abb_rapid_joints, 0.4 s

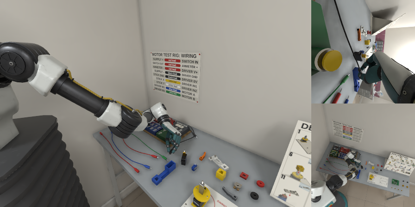R joints -3 45 64 18 -115 86, 112 -609 59, -59 36 -72, -52 -85 0, 1, tips 16 34 124, 16 56 126, 7 44 68, -10 41 60, -21 40 54. Torso joints 452. Base. Camera -463 -476 580, 91 -11 -41, -15 -99 -7
MoveAbsJ [-3.4,44.9,64.4,17.6,-114.9,86.0], vmax, fine, tool0;
g_MoveTo 0.9;
Set_thumb [15.5,34.1,124.5];
Set_index [16.2,56.1,125.6];
Set_middle [6.7,44.0,67.7];
Set_ring [-9.7,41.2,60.2];
Set_little [-21.5,40.4,54.4];
Set_torso [452.0];
Set_base [0.0,0.0,0.0];

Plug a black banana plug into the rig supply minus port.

MoveAbsJ [-4.3,45.7,66.0,19.1,-116.0,86.7], vmax, fine, tool0;
g_MoveTo 0.0;
Set_thumb [16.5,40.1,123.5];
Set_index [17.2,50.0,124.6];
Set_middle [6.7,44.0,68.1];
Set_ring [-9.8,41.0,60.6];
Set_little [-20.8,40.3,53.9];
Set_base [-0.1,0.1,0.0];
